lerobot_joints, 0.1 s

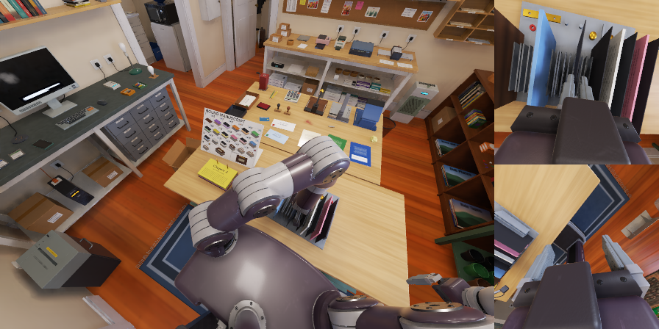R joints 50 12 16 124 0 28 -16, 256 -420 306, 1 -1 -100, -56 -83 0, 94. L joints -37 50 9 119 38 -29 -1, 426 -2 158, 50 0 -87, 1 -100 0, 12. Torso joints 902. Base. Head 33 54. Camera 4 37 915, 50 32 -81, 54 -84 0
{"right_j1.pos": 49.8, "right_j2.pos": 11.9, "right_j3.pos": 15.8, "right_j4.pos": 123.6, "right_j5.pos": 0.3, "right_j6.pos": 27.9, "right_j7.pos": -16.1, "right_grip.pos": 100, "left_j1.pos": -36.9, "left_j2.pos": 50.4, "left_j3.pos": 9.4, "left_j4.pos": 119.4, "left_j5.pos": 38.0, "left_j6.pos": -29.4, "left_j7.pos": -0.7, "left_grip.pos": 13, "t1.pos": 902.2, "forward.pos": 0.0, "left.pos": 0.0, "turn_left.pos": 0.0, "pan.pos": 32.9, "tilt.pos": 53.7}

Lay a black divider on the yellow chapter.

{"right_j1.pos": 50.0, "right_j2.pos": 11.8, "right_j3.pos": 15.8, "right_j4.pos": 123.8, "right_j5.pos": 0.3, "right_j6.pos": 27.9, "right_j7.pos": -16.3, "right_grip.pos": 100, "left_j1.pos": -35.5, "left_j2.pos": 53.4, "left_j3.pos": 9.5, "left_j4.pos": 115.9, "left_j5.pos": 36.1, "left_j6.pos": -29.3, "left_j7.pos": -0.5, "left_grip.pos": 13, "t1.pos": 902.3, "forward.pos": 0.1, "left.pos": 0.0, "turn_left.pos": 0.0, "pan.pos": 32.8, "tilt.pos": 53.7}
